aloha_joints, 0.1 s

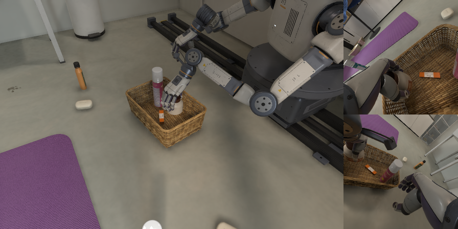R joints 34 42 -38 126 30 -94 50, 501 -187 242, 0 0 -100, 100 1 0, 44, tips 15 17 124, 21 76 125, 4 76 125, -13 77 122, -28 79 109. L joints 38 3 -45 85 -6 -96 64, 604 37 151, 0 0 -100, -91 -42 0, 57, tips 15 -10 124, 21 -79 125, 4 -86 125, -13 -84 121, -28 -78 109. Torso joints 11. Base. Camera 772 833 817, -15 -73 -67, -98 21 0
[0.663, 0.046, -0.778, 1.489, -0.105, -1.684, 1.121, 0.60, 0.015, -0.010, 0.124, 0.021, -0.079, 0.125, 0.004, -0.086, 0.125, -0.013, -0.084, 0.121, -0.028, -0.078, 0.109, 0.596, 0.733, -0.664, 2.202, 0.524, -1.638, 0.865, 0.46, 0.015, 0.017, 0.124, 0.021, 0.076, 0.125, 0.004, 0.076, 0.125, -0.013, 0.077, 0.122, -0.028, 0.079, 0.109, 0.011, 0.000, 0.000, 0.000]

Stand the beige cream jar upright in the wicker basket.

[0.615, 0.050, -0.809, 1.395, -0.132, -1.558, 1.174, 0.44, 0.015, -0.046, 0.116, 0.020, -0.062, 0.122, 0.004, -0.073, 0.123, -0.012, -0.079, 0.121, -0.028, -0.078, 0.109, 0.595, 0.733, -0.664, 2.202, 0.523, -1.637, 0.866, 0.46, 0.015, 0.017, 0.124, 0.021, 0.077, 0.125, 0.004, 0.077, 0.125, -0.013, 0.077, 0.122, -0.028, 0.079, 0.109, 0.011, 0.000, 0.000, 0.000]
